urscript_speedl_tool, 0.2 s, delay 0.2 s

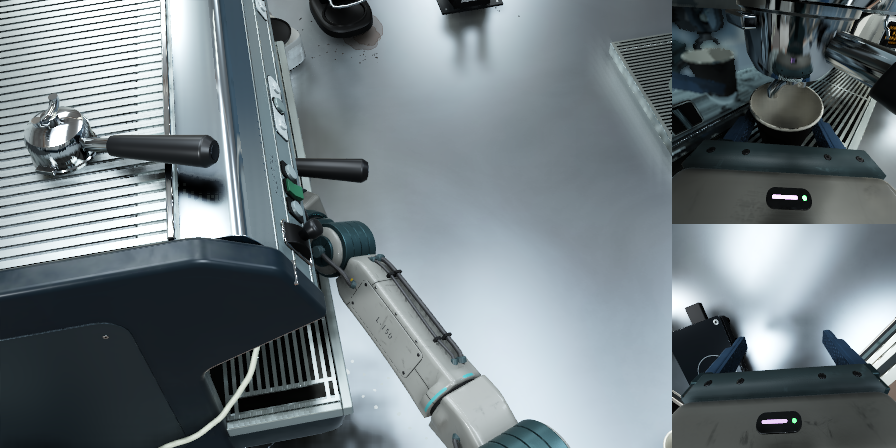R 750 1042 727, -26 96 8, 65 11 76, 110. L -203 884 756, -72 30 63, 66 0 75, 77. Camera 1106, -6 77 63, 100 8 0

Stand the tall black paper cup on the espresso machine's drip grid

speedl(in_tool([0.000, 0.000, 0.000, 0.00, 0.00, 0.00]), a=5) # right
rq_move(0) # right
speedl(in_tool([-0.009, -0.004, -0.022, 0.00, 0.00, 0.00]), a=5) # left
rq_move(41) # left
